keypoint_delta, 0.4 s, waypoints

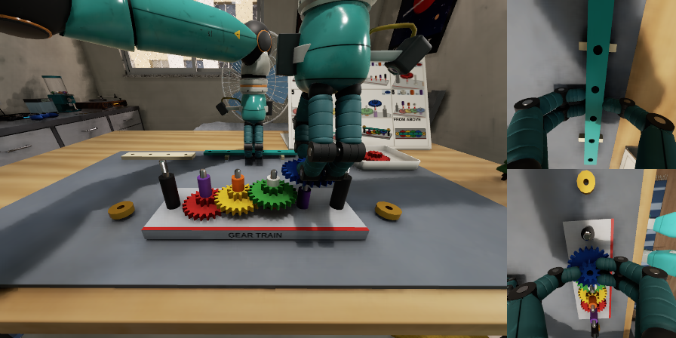R 68 91 185, 0 100 0, -1 0 -100, 19, tips 0 -22 130, 12 14 131, -12 14 131. L 0 160 405, 0 100 0, 0 0 100, 19, tips 0 22 130, 12 -15 131, -12 -14 131. Base. Head 0 26. Camera 169, 0 44 90, 100 0 0

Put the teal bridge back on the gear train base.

R500514500500500485500500517t500507498i500494498m500496498 L500500500500500484500500516t500493497i500505498m500504497 B500500500 E501500
